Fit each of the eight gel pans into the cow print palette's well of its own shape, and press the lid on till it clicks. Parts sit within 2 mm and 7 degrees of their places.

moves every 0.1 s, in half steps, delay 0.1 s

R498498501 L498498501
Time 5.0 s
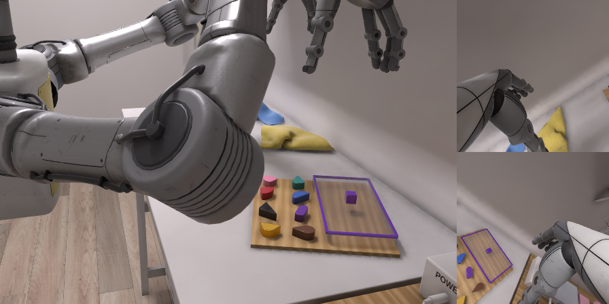C521 R543526407500600501596500529104t509490633i525612635m507613635r489613631e491537344 L541526520500600500404500470104t509510633i525388635m507387635r489387631e466528564

R497498503
R500498508 B499499499
R503498513 B497498498
R506498518500498500500 L496498501 B496497496
R507496522 B495496495
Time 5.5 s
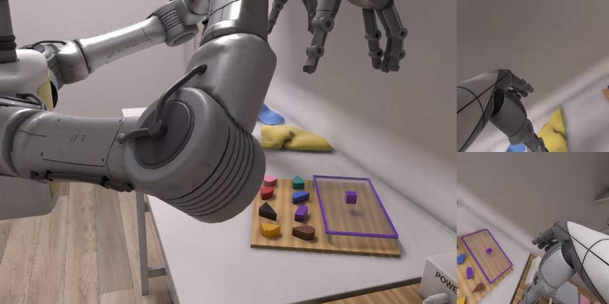C521 R543526408500600501596500529104t509490633i525612635m507613635r489613631e491537344 L541526519500600500404499471104t509510633i525388635m507387635r489387631e466528563

R509496527501498498500 B493495494
R512498532500496498500 B492494493
R512498536 B491493492
R515498541500496500500 B490492492
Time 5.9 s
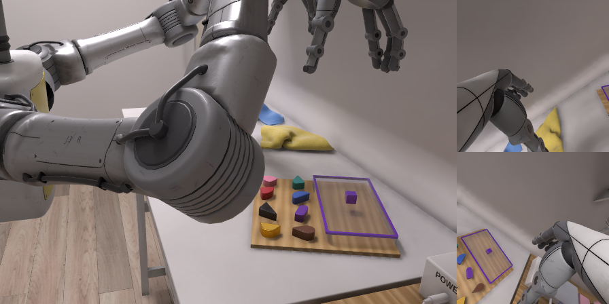C521 R543526408500600501596500529104t509490633i525612635m507613635r489613631e491537344 L540526514500600500404500472104t509510633i525388635m507387635r489387631e466528559

R518498545 B489492491
R519498550500496500500 B488492490
R521498552500496498500 B488491489
R521498554500496498500 B487490488
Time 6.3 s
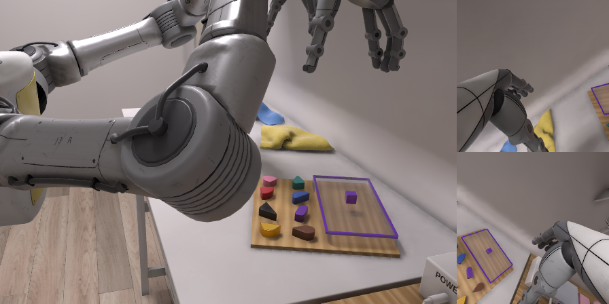C521 R543526408499600501596500529104t509490633i525612635m507613635r489613631e490537344 L538526505500600500403500475104t509510633i525388635m507387635r489387631e465528552

R522498554500496498500 B487490488
R522498555500494500500 B486490488
R523498559 B486490488
R524498559500494498500 B486490488
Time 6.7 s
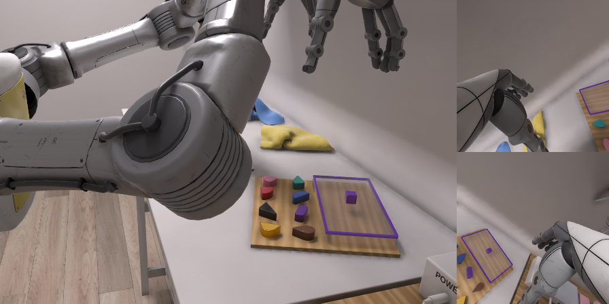C521 R543526407499600501596501529104t509490633i525612635m507613635r489613631e488536344 L536526494500600500402500478104t509510633i525388635m507387635r489387631e464528544

R523498557 B487490488
R522498554500496498500 B487490488
R522498554500496498500 B487490489
R521498554500494498500 B487490489
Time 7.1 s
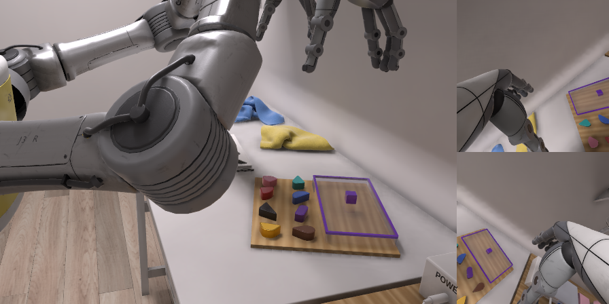C521 R543526408499600501596500529104t509490633i525612635m507613635r489613631e485535345 L533526483500600500402500482104t509510633i525388635m507387635r489387631e463528535

R518498549 B488491489
R518498545500496500500 B489492490
R517498542 B490492491
R516498540500496498500 B490493492
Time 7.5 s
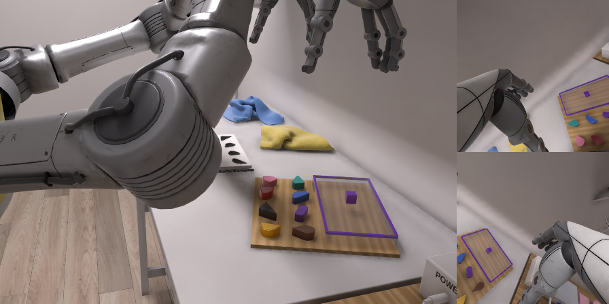C521 R543526407499600501596500529104t509490633i525612635m507613635r489613631e482534345 L530526473500600500401500485104t509510633i525388635m507387635r489387631e462528527

R512498534 B491494493
R509498529500498498500 B493494494
R505498527 B495495495
R508500519500498500500 B495497496
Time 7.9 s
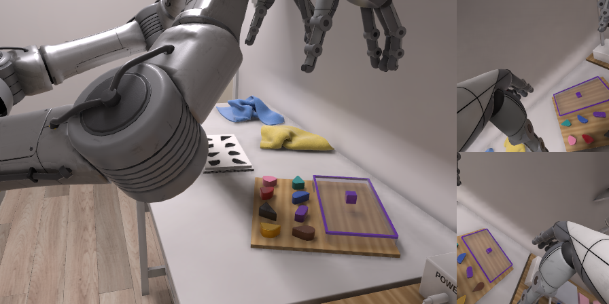C521 R542526408500600501596500529104t509490633i525612635m507613635r489613631e479532346 L527526466500600500401500487104t509510633i525388635m507387635r489387631e461528522

R505498512 B497498497
R499498510 B498498498
hold
hold
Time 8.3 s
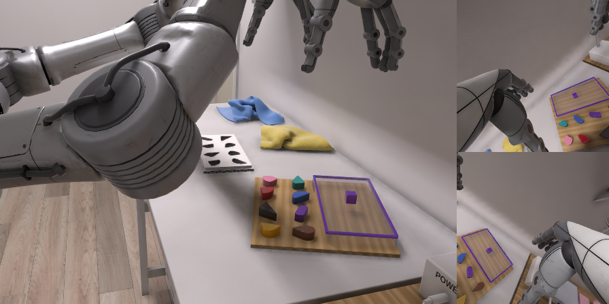C521 R542526407500600501596500529104t509490633i525612635m507613635r489613631e477532346 L527526463500600500401500488104t509510633i525388635m507387635r489387631e460528520

hold
hold
hold
Li498500500m499513500r500505501
Li495500500m498542489r499529498
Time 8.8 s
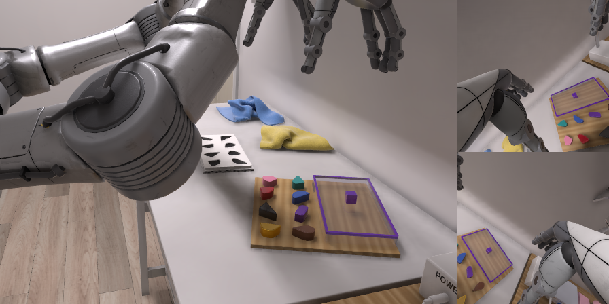C521 R542526407500600501596500529104t509490633i525612635m507613635r489613631e477532346 L527526463500600500401500488104t509510633i525388635m507387635r489387631e460528519

Li493500500m499560463r499563474
Li494500500m501549448r501562447
Li496500500m502524458r504536447
Lm501506479r503509468
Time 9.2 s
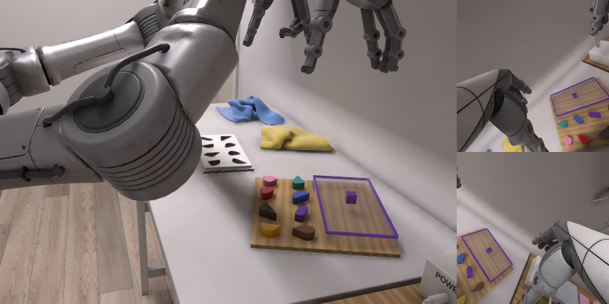C521 R542526407500600501596500529104t509490633i525612635m507613635r489613631e477532346 L527526463500600500401500488076t509510633i518388635m505447602r487448607e460528520

Lr500502491
Lm500500498r500500494
R496500500 L498502498t501495501i500503501
R490502495 L500510494500504500500t501492501i500506501e500502502
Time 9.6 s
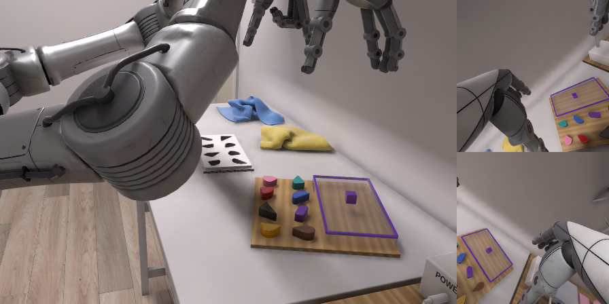C521 R542526407500600501596500529104t509490633i525612635m507613635r489613631e477532346 L527526463500600500401500488072t509510633i516390635m506453581r490457575e460528520

R481506484500502500500e494506477 L503522486500508500500t502490500i500509500e497502508
R470512471500504500500e484500453 L506540474500512498500t502490500i500510500e495500512
R457518460500504500500e477504436 L511560461500516498500t502490500i500509500e499510510
R446524449500504500500e467502419 L518582451500520498500t502490500i500510500e510536503
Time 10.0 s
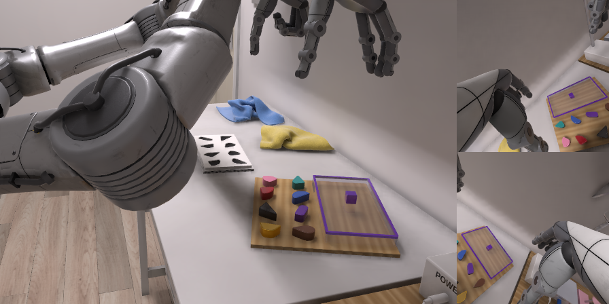C521 R539528404500600500596500528104t509490633i525612635m507613635r489613631e475533340 L528531460500600500400500493057t510499634i517400636m507453580r489456571e460528521

R437530441500506502500e459506410 L523600446498524498500t502489500i500511500e516560495
R427536434500508502500e453516410 L525610444498528498500t502489500i500510499
R419540431502508502500e449524412 L525612446498528498500t502489500i500509500e519586484
R418540427502508502500 L520612448498526498500t502491500i500510500e517590483
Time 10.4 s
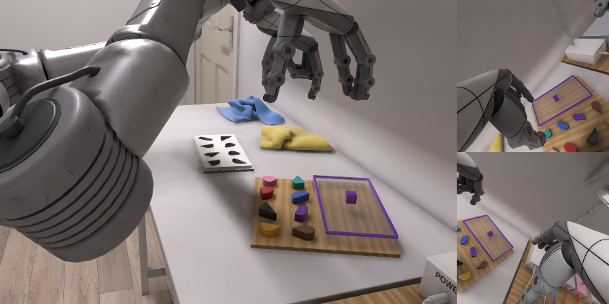C521 R527535393501600500597499524104t509490633i525612635m507613635r489613631e467534322 L533551449501600501400501509038t513486634i517412636m507453580r489456571e462537520

R418540423500508502500 L518614451498524498500t501492500i499511500
R418540425500508502500 L518612455498522498500t501493500i500511500
R422538429500508502500 L517606463498518498500t501493500i500505500
R427534436500506504500 L512594473498514498500t499501500i500503500
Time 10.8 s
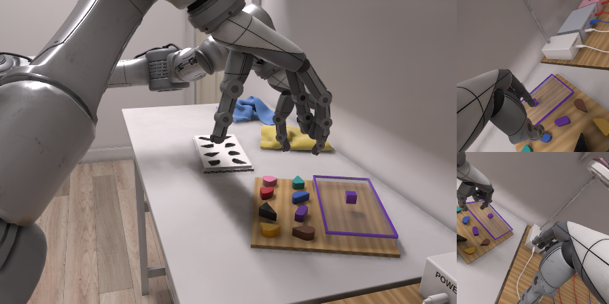C521 R510544377501600501598498518104t509490633i525612635m507613635r489613631e451538303 L537574439502600500404502527021t514476634i516425636m507453580r489456571e465553517

R435530442500506504500 L505574482498510498500t501487497i502516496m500500498r500500499
R446526451 L503552492t500500501i500502500m500499500r500500501
R457520462500504502500e441502467 L500534498498502498500t500499500i499500500m500500501
R472512476 L498524502t500503501i499492501m500500501r500500501
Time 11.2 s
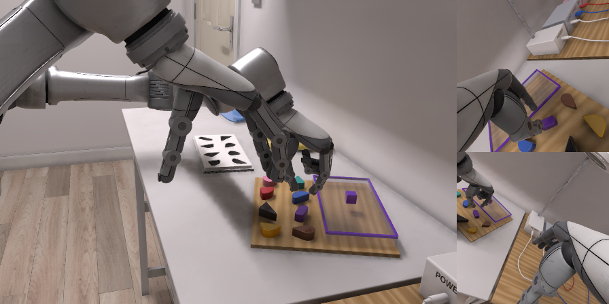C521 R497551365501600501599499514104t509490633i525612635m507613635r489613631e433537289 L539591434502600499406502534007t516468633i518436634m507453579r489456571e465564515

R483506487 L498518504i499497500
R492500495
hold
L498498500
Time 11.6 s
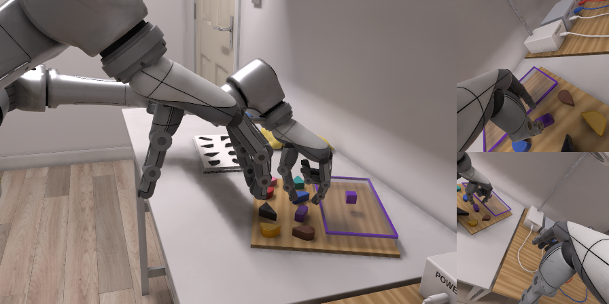C521 R493553361500600501599500512104t509490633i525612635m507613635r489613631e426537286 L539594434503600499406503534014t515471634i516429635m507453580r489456572e465567515

R498498502
hold
hold
R496496502 L496496504
L496494504
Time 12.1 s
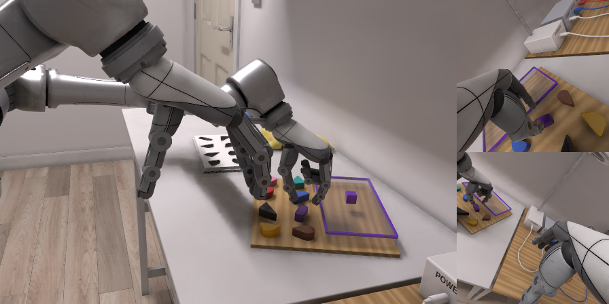C521 R493553361500600501599500512104t509490633i525612635m507613635r489613631e426537286 L539595434503600499406503534014t515471634i516429635m507453580r489456572e465567515

R496496502 Le500492500
hold
hold
L496514502500502500500
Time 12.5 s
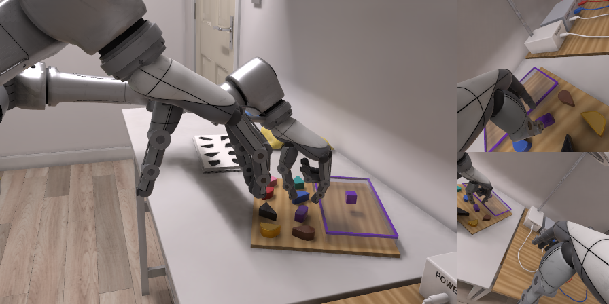C521 R492552361500600501599500513104t509490633i525612635m507613635r489613631e426536286 L539594434503600499406503534014t515471634i516429635m507453580r489456572e465566516

R498498502 L498524504
L498530506
L498528506
L498522502
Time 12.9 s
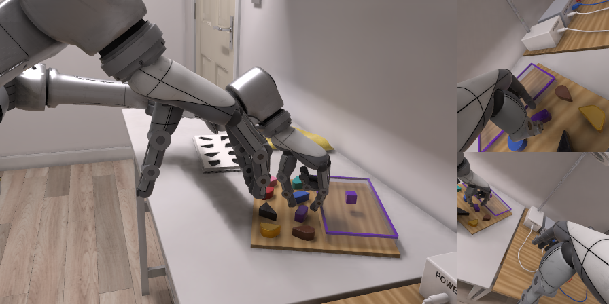C521 R492553361500600501599500512104t509490633i525612635m507613635r489613631e426536286 L539599435503600499406503535014t515471634i516429635m507453580r489456572e464568516

L498514502
L498508502
hold
L498500502500502500500
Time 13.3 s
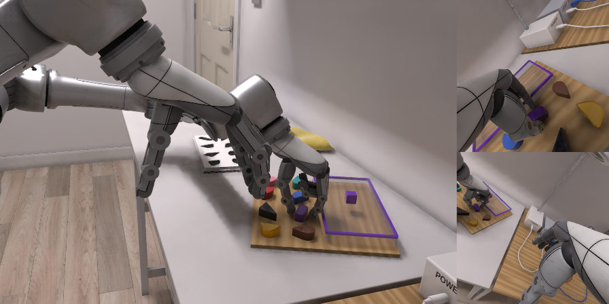C521 R492552361500600501599500512104t509490633i525612635m507613635r489613631e426536286 L539602435503600499406503535013t515471634i516429635m507453580r489456572e464571517

Li500499501
hold
Lt500499500
Lt501496501i500504500
Li500506500
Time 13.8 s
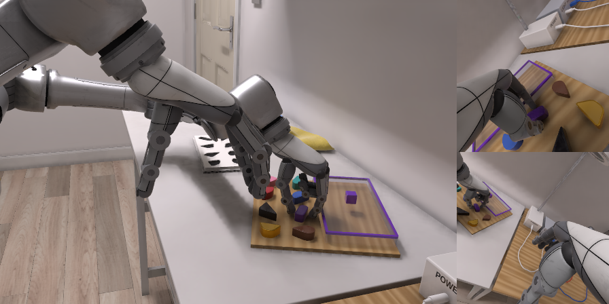C521 R492553361500600501599500512104t509490633i525612635m507613635r489613631e426536286 L539602435503600499407503536013t515470634i516429636m507453580r489456572e463571517

Lt501496500i501506499
Lt501494500i501506500
Li501506500
Lt500495499i500505499r500500499
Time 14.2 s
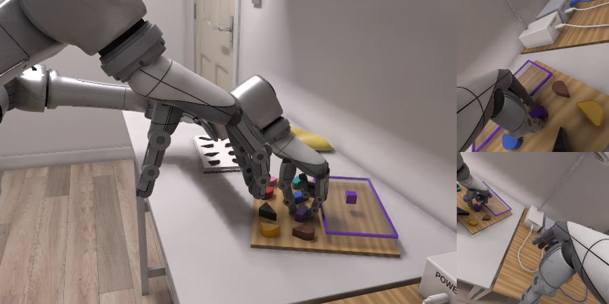C521 R492553361500600501599500512104t509490633i525612635m507613635r489613631e426536286 L539602435503600499407503536006t516466635i517434636m507453580r489456572e464571517

Lt501488496i502512495m500500497r500500497
Lt502481493i503519492
Lt502480492i503519492m500500496r500500497
L498496502t502479493i503520493m500500497r500500497
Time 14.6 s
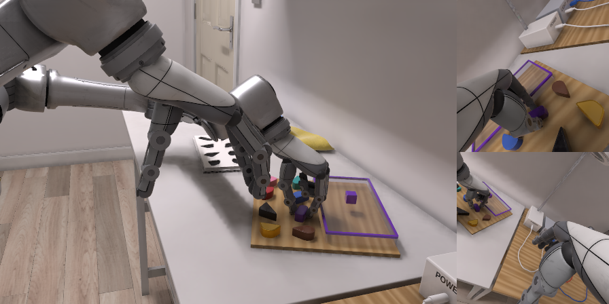C521 R492553361500600501599500512104t509490633i525612635m507613635r489613631e426536286 L539602435503600499407503536004t516465634i517436635m507453577r489456569e464571517

L498486502t502479493m500500497r500500497
L498476502t502479493m500500497r500500497
L496466504t502479493m500500497r500500497
L493460509500504500500t502479493i504520492m500500497r500499497
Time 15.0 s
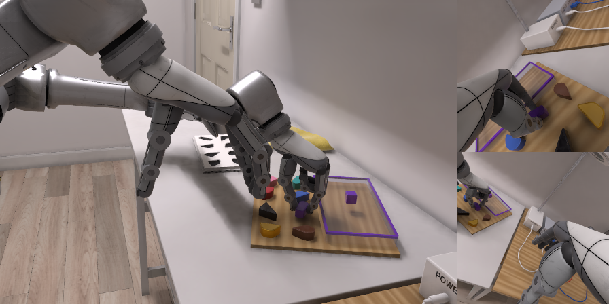C521 R492553361500600501599500512104t509490633i525612635m507613635r489613631e426536286 L539599435503600499407503536004t516465634i517436636m507453574r489456565e464570517

L483462535500514500500t502479493m500500497r500499497
L469472562500526500500t502479493m500500497r500499497
L457484589498538500500t502479493m500500497r500499498
L449490602498546500500t502479493m500499497r500499498e447494606
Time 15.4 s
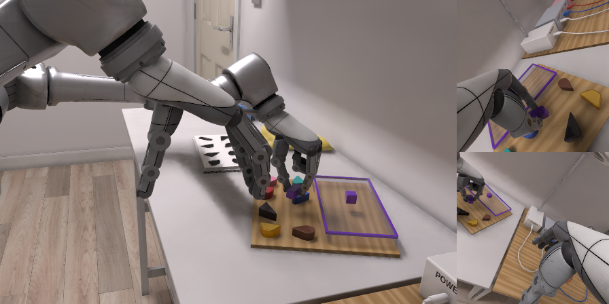C521 R492553361500600501599500513104t509490633i525612635m507613635r489613631e426536286 L535593443503600499412503547004t516465634i519436636m507452570r489455562e461567524

L447496610500548502500t502479493r500498499
L447498610500550502500t502479493
L447498608500550502500t502479493
L447498608500550502500t502479493
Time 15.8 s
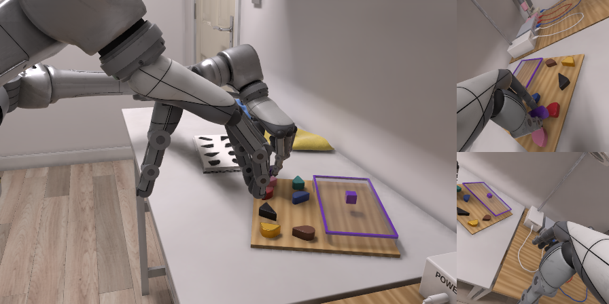C521 R492552361500600501599500513104t509490633i525612635m507613635r489613631e426537286 L525592465503600498433504574005t516465634i519436636m507451568r489453560e450566546

L447496610500550502500
L447494612500550502500
L447498612500550504500
L447502612500550504500
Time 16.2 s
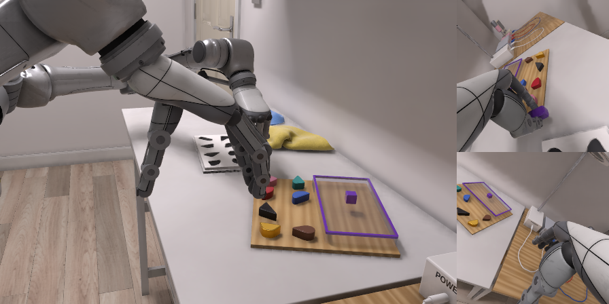C521 R492552361500600501599500513104t509490633i525612635m507613635r489613631e426537286 L514592488503600497463504593005t516465634i519436636m507451568r489453560e437564560

L447500610500548502500
L447498612500550502500
L447496612502550502500
L447496610502550502500e479488514
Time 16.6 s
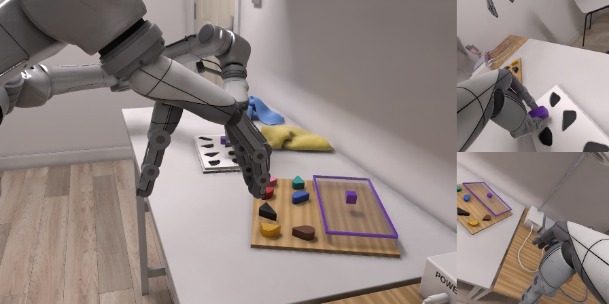C521 R492552361500600501599500512104t509490633i525612635m507613635r489613631e426537286 L503592511501600496498504600005t516465634i519436636m507451568r489453560e428564567

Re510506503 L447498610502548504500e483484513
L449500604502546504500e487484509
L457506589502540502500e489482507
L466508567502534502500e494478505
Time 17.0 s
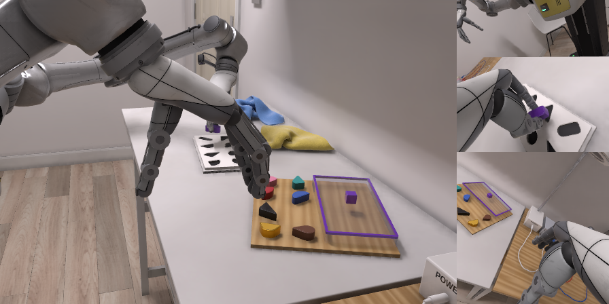C521 R492553361500600501599500512104t509490633i525612635m507613635r489613631e426537286 L493592533500600496530504595005t516465634i519436636m507451568r489453560e422561571

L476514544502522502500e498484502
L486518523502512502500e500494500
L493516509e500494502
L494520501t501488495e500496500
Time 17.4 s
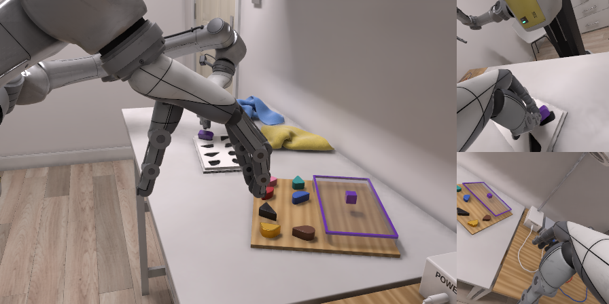C521 R492552361500600501599500512104t509490633i525612635m507613635r489613631e426537286 L489595541499600496543504590000t518456632i520445633m507451568r489453560e420558572

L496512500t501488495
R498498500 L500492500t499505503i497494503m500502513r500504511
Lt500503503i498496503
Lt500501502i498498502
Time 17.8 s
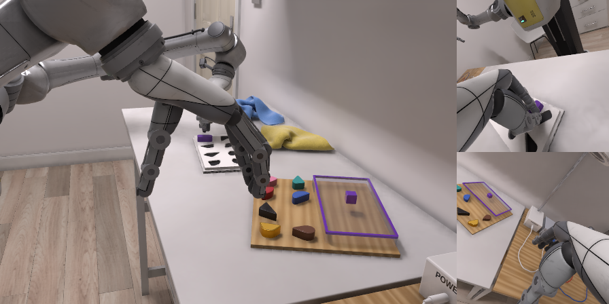C521 R492553361500600501599500512104t509490633i525612635m507613635r489613631e426537286 L489596541499600497543503590000t517458633i519443634m507454574r489456566e420557572

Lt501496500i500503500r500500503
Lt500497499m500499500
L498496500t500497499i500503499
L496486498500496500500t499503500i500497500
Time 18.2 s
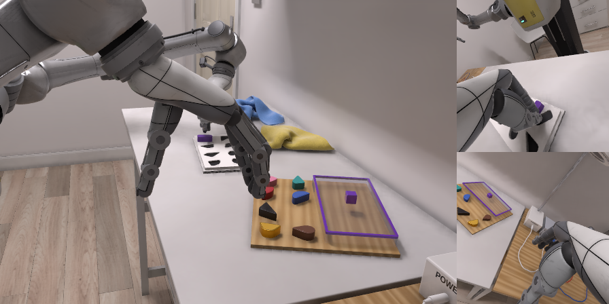C521 R492553361500600501599500512104t509490633i525612635m507613635r489613631e426537286 L489596541499600497543503590000t517457634i518443636m507453580r489457571e420557572

L496476496500490500500t498510500i499488500
L495472492500478500500t498514500i499484500
L495474488500464500500t498512500i499487500
L493482485500452500500i499493500
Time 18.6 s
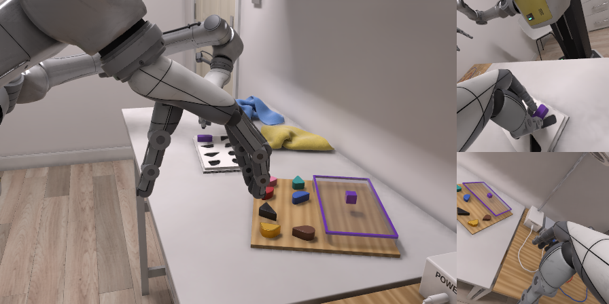C521 R492553361500600501599500513104t509490633i525612635m507613635r489613631e426537286 L489592540499600497533503594009t516467634i517431635m507453580r489457571e418555573

L493490483498446500500
L495496484498450500500
L497498486498460498500
L497502492500474498500
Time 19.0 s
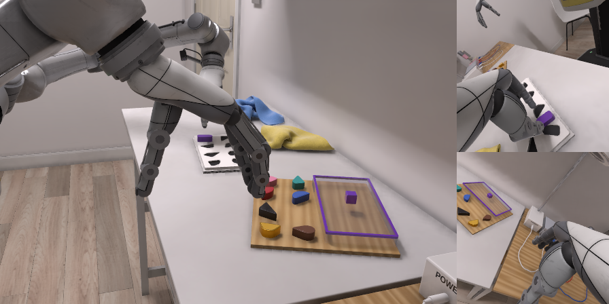C521 R492552361500600501599500512104t509490633i525612635m507613635r489613631e426537286 L488590536499600497498503600016t515472634i516427635m507453580r489457571e408552578

L497508494500484500500
L498514496
L498514498
L498508500498500498500
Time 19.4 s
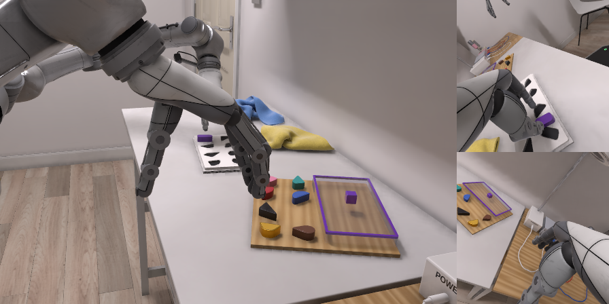C521 R492553361500600501599500512104t509490633i525612635m507613635r489613631e426537286 L488592535500600497488503599016t515472634i516427635m507453580r489457571e404552579

hold
hold
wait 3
L498500498
hold
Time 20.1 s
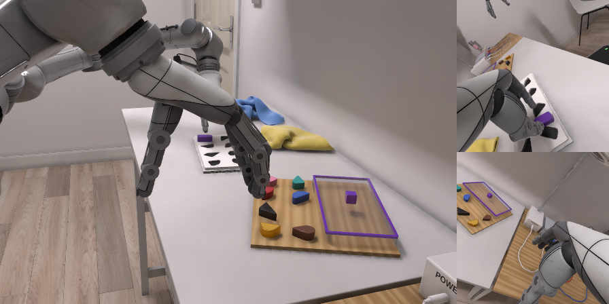C521 R492553361500600501599500512104t509490633i525612635m507613635r489613631e426537286 L488593535500600496488504599016t515472634i516427635m507453580r489457571e404552579

hold
hold
L500508500502500500500
L502520500502498500500
L500526500
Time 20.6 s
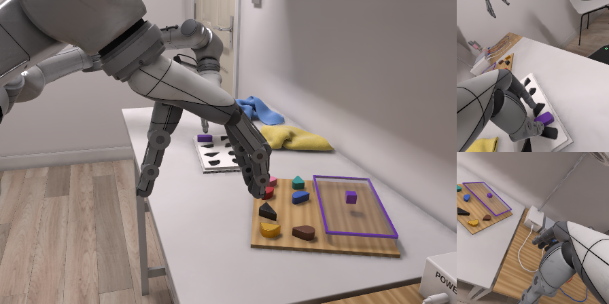C521 R492553361500600501599500512104t509490633i525612635m507613635r489613631e426537286 L488594535500600497488503599016t515472634i516427635m507453580r489457571e404552579

L498524500
L498516500
L498510500
L498506500
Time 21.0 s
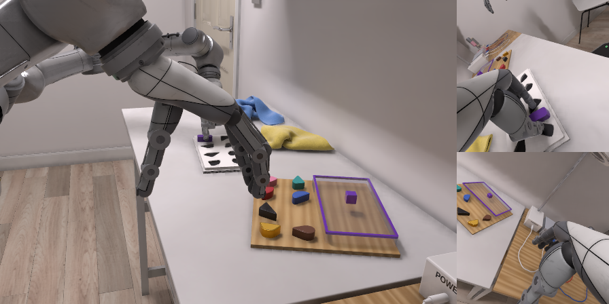C521 R492553361500600501599500512104t509490633i525612635m507613635r489613631e426537286 L488599535500600497487503599016t515472634i516427635m507453580r489457571e404554579

hold
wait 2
Lt501496500i500503500
Lt501494500i500505500
hold
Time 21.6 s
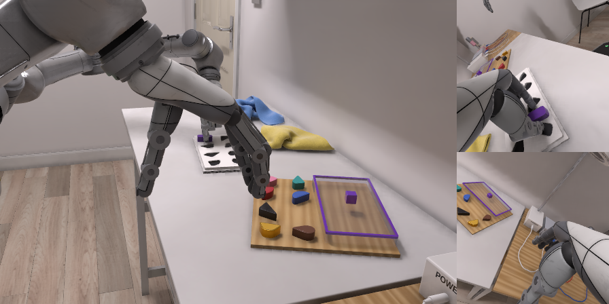C521 R492553361500600501599500512104t509490633i525612635m507613635r489613631e426537286 L488600535500600497487503599015t515471634i516427635m507453580r489457571e404555579

Lt501496500i500505500
Lt500496500i500505500
Lt501496500i501505500
Lt500498499
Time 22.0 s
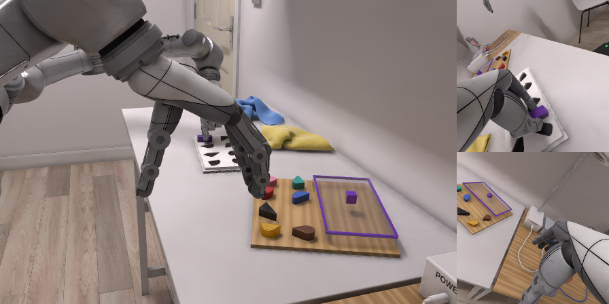C521 R492553361500600501599500512104t509490633i525612635m507613635r489613631e426537286 L488600535500600497487503599007t516466634i516433636m507453580r489457571e404555579

Lt501491497i502510497m500500498r500500498
Lt502483494i503517493m500500496r500500497
Lt502480493i503519492r500500497
L498492500t502480493i503519493m500500497r500500497
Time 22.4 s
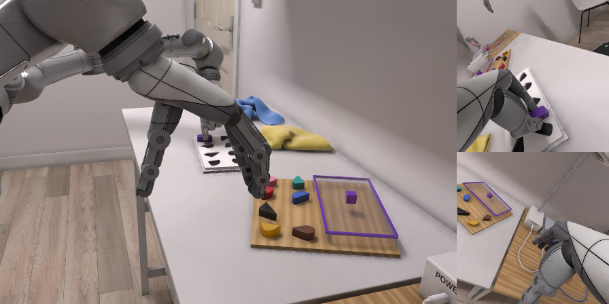C521 R492553361500600501599500512104t509490633i525612635m507613635r489613631e426537286 L488600535500600497487503599005t516465634i517435635m507453578r489457570e404555579

L498482500t502480493m500500497r500500497
L499470492500496500500t502480493m500500497r500500497
L498462478500488500500t502481494m500500497r500500497
L498462454500478500500t502481494m500500497r500499497
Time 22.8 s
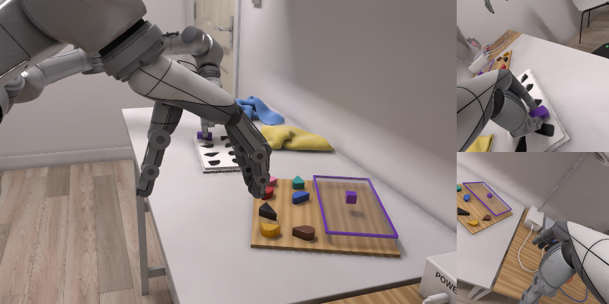C521 R492553361500600501599500512104t509490633i525612635m507613635r489613631e426537286 L488597535500600497486503599004t516464634i518435635m507452574r489457566e404554579

L496470427500466500500t502481494m500500497r500499497e486474503
L496482405500456500500t502481494m500500497r500499497
L497492393500448498500t502481493m500500497r500499498
L499498388498446498500t502481493m500499497
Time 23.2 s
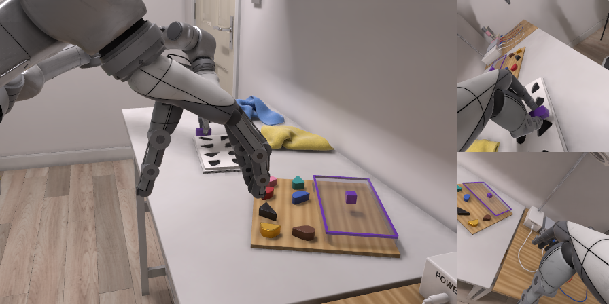C521 R492552361500600501599500512104t509490633i525612635m507613635r489613631e426537286 L488591522500600498464502593004t516464634i518435636m507452571r489456562e401549580

L499498390498446498500t503481493r500498499
L497498389498448498500
L495496387498448498500
L495496385498446498500
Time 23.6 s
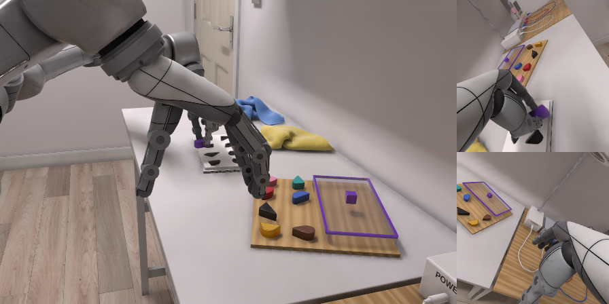C521 R492553361500600501599500512104t509490633i525612635m507613635r489613631e426537286 L488591499501600499432501573004t516464634i518435636m507451568r489454561e406549578

L497498385498446496500
L499500388500446496500
L499502390500448498500
L500506400500454498500
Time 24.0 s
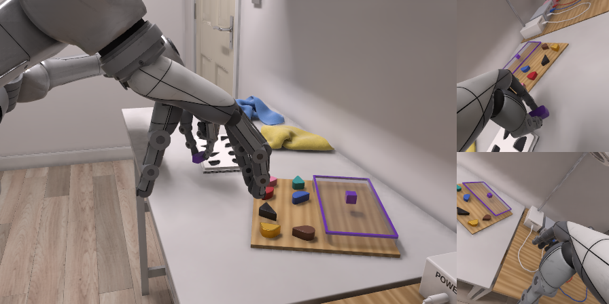C521 R492553361500600501599500512104t509490633i525612635m507613635r489613631e426537286 L488591476502600499409502542004t516463634i518435636m507451568r489453560e427555568

L501512418500462498500e593514413
Re504506502 L499518444502474498500
L496524472502486500500
L495522490500494500500
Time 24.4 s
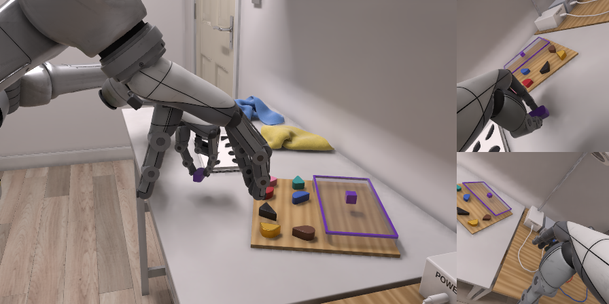C521 R492553361500600501599500513104t509490633i525612635m507613635r489613631e427538287 L488594459503600500401503515004t516463634i518435636m507451568r489453560e446559551

L496524500
L498516502
hold
hold
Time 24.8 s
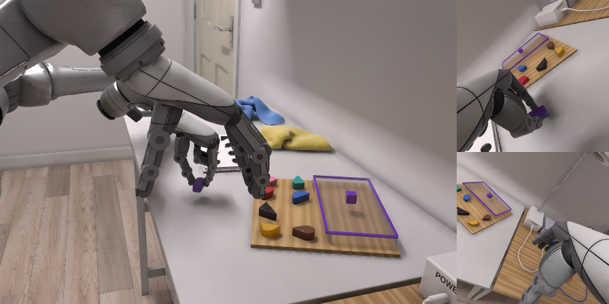C521 R492553361500600501599500512104t509490633i525612635m507613635r489613631e426537286 L488598457503600500401503512004t516463634i518435636m507451568r489453560e448562549

L498498502
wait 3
L498498504
hold
hold
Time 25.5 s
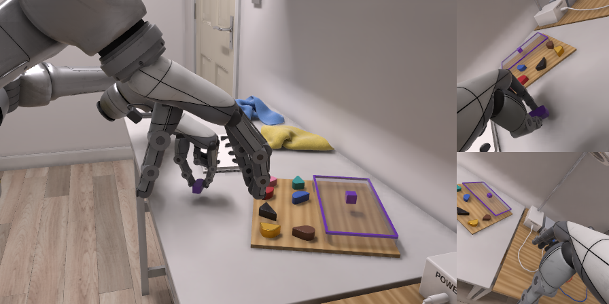C521 R492553361500600501599500512104t509490633i525612635m507613635r489613631e426537286 L488598458503600500401503512004t516463634i518435636m507451568r489453560e447562549

hold
L498506502
L498514504
L496518504500500498500t505481494
